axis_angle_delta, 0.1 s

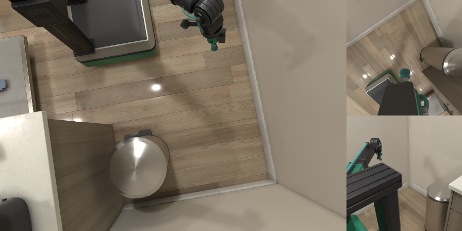R 496 -551 910, 21 -25 -95, -33 -93 18, 40. Camera 308 -811 1685, 0 7 -100, 98 -17 -1

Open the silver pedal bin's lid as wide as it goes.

position: -4.0 -2.0 -3.0; rotation: -0.51 -0.54 -0.67 9.7
